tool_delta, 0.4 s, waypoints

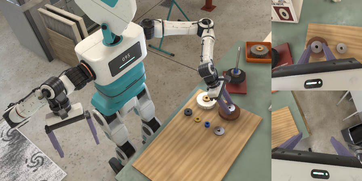R -345 827 520, 11 94 -32, -95 0 -32, 128. L 310 1099 850, 45 87 -22, -45 0 -89, 50. Camera 1166, -11 72 68, 99 15 0

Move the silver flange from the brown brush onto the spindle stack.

R500500500 L507498485500500500494
